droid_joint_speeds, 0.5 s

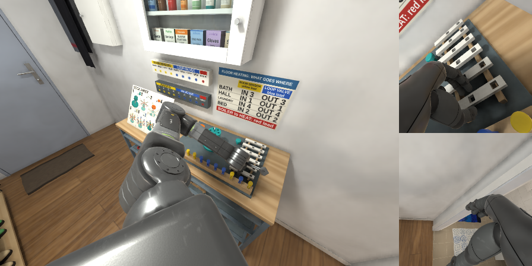R joints 126 23 -75 55 -99 101 -148, 540 -176 609, -1 0 -100, 100 0 -1, 96, tips 15 -12 123, 21 106 124, 4 106 125, -13 107 122, -28 104 102. L joints 54 71 -85 122 24 -73 98, 389 349 45, 0 1 -100, -86 -52 -1, 28, tips 15 -26 124, 24 -68 125, 6 -69 125, -10 -41 66, -22 -39 60. Torso joints 396. Base. Head 65 40. Camera 27 78 637, 32 69 -65, 90 -43 0

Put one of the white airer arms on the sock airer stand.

[0.00, 0.00, 0.00, 0.00, 0.00, 0.00, 0.00, 0.00, 0.000, 0.000, 0.000, 0.000, 0.000, 0.000, 0.000, 0.000, 0.000, 0.000, 0.000, 0.000, 0.000, 0.000, 0.000, 0.00, 0.01, 0.00, 0.00, 0.00, 0.02, 0.01, 0.85, 0.000, -0.004, 0.000, 0.000, 0.010, 0.000, 0.002, 0.009, 0.001, 0.000, 0.000, 0.000, 0.000, 0.000, 0.000, 0.000, 0.000, 0.000, 0.000, 0.00, 0.00]
